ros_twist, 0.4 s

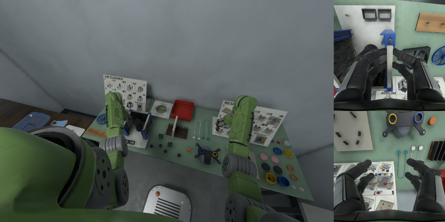R 578 -246 210, 0 0 -100, 0 100 0, 78, tips 18 -47 146, 18 47 147, -18 47 147, -18 -47 147. L 479 455 146, 0 2 -100, -6 100 2, 6, tips 19 11 146, 18 -11 146, -18 -10 146, -18 12 145. Base. Head 16 52. Camera 106 21 887, 60 17 -79, 27 -96 0

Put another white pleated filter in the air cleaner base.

right_twist: {linear: {x: 0.000, y: 0.000, z: 0.000}, angular: {x: 0.00, y: 0.00, z: 0.00}}
right_gripper: {position: 0.078}
right_thumb: {thumb_x: 0.000, thumb_y: 0.000, thumb_z: 0.000}
right_index: {index_x: 0.000, index_y: 0.000, index_z: 0.000}
right_middle: {middle_x: 0.000, middle_y: 0.000, middle_z: 0.000}
right_ring: {ring_x: 0.000, ring_y: 0.000, ring_z: 0.000}
left_twist: {linear: {x: -0.001, y: 0.007, z: 0.005}, angular: {x: 0.00, y: 0.00, z: 0.03}}
left_gripper: {position: 0.000}
left_thumb: {thumb_x: 0.000, thumb_y: 0.000, thumb_z: 0.000}
left_index: {index_x: 0.000, index_y: 0.000, index_z: 0.000}
left_middle: {middle_x: 0.000, middle_y: 0.000, middle_z: 0.000}
left_ring: {ring_x: 0.000, ring_y: 0.000, ring_z: 0.000}
cmd_vel: {linear: {x: 0.000, y: 0.000}, angular: {z: 0.000}}
head: {pan: 0.00, tilt: 0.00}
